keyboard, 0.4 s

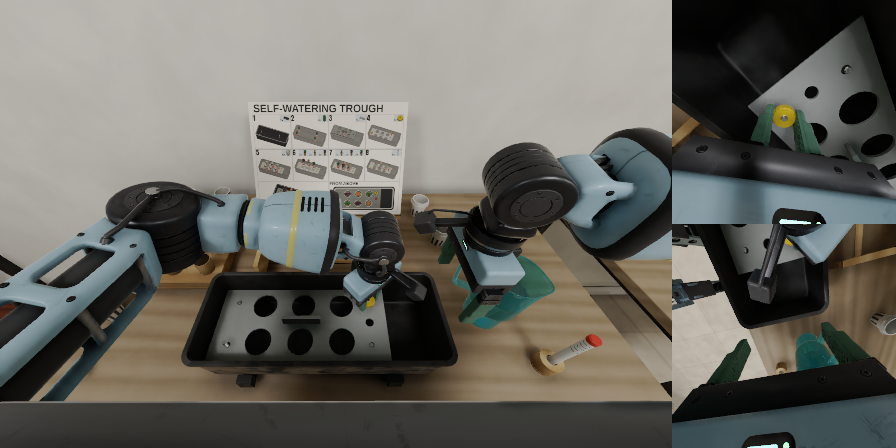R 203 367 214, 0 100 0, 0 0 100, 99. L 71 507 257, 0 100 0, -78 0 -63, 27. Base. Head 0 46. Camera 1409, 0 72 70, 100 0 0

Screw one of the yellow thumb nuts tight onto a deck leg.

L> e43 x27
